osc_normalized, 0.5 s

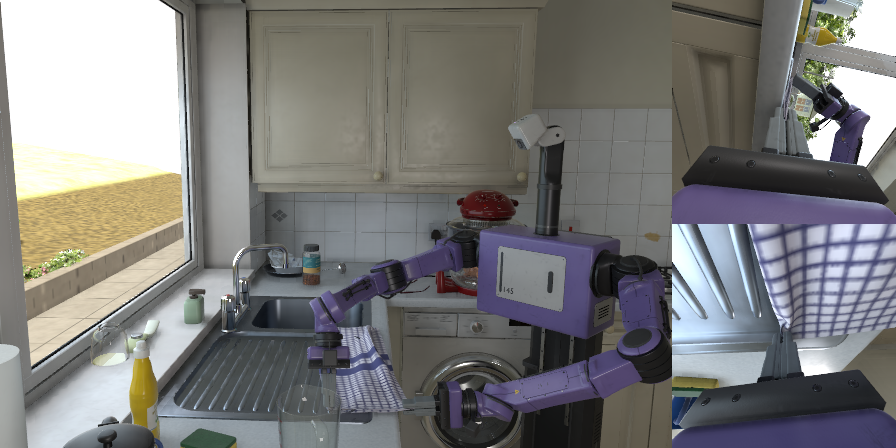R 717 -153 35, 25 31 -92, -82 57 -3, 2. L 571 -42 15, 73 -68 -7, 5 -5 100, 5. Camera 1502 754 634, -66 -74 -15, -75 66 0

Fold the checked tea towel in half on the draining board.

[-0.007, 0.002, 0.125, 0.000, 0.000, 0.000, 0.95, 0.003, 0.002, 0.102, 0.000, 0.000, 0.000, 0.98]
